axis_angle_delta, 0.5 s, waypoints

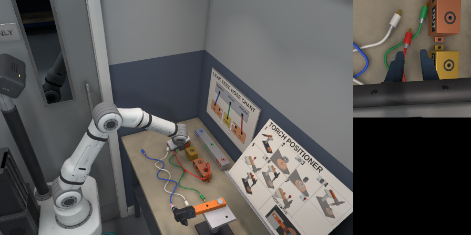R 617 179 926, 12 44 -89, 96 19 22, 26. Camera 261 -825 1975, 25 74 -62, 95 -30 4

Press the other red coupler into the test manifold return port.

position: 0.2 2.7 -3.2; rotation: 0.15 0.60 -0.78 21.3
